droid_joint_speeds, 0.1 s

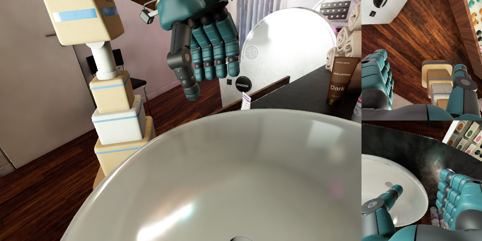R joints -6 90 88 -97 73 123, 410 -689 990, 16 -13 -98, 59 81 -1, 89, tips 0 -63 181, 43 53 184, 14 53 184, -14 53 184, -43 53 184. L joints 55 16 64 18 -116 100, 654 241 980, 0 0 -100, 0 -100 0, 156, tips 0 97 180, 43 -93 183, 14 -93 183, -14 -93 183, -43 -93 183. Torso joints 555. Camera 338 -1090 1125, 2 86 -50, 99 -8 -11

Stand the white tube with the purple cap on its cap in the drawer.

[0.77, -0.76, 0.34, -1.07, 0.83, 1.02, 0.53, 0.000, 0.027, 0.000, 0.000, 0.024, 0.001, 0.000, 0.024, 0.001, 0.000, 0.024, 0.001, 0.000, 0.024, 0.001, 0.00, 0.00, 0.01, 0.00, 0.00, 0.00, 0.00, 0.000, 0.000, 0.000, 0.000, 0.000, 0.000, 0.000, 0.000, 0.000, 0.000, 0.000, 0.000, 0.000, 0.000, 0.000, 0.000]
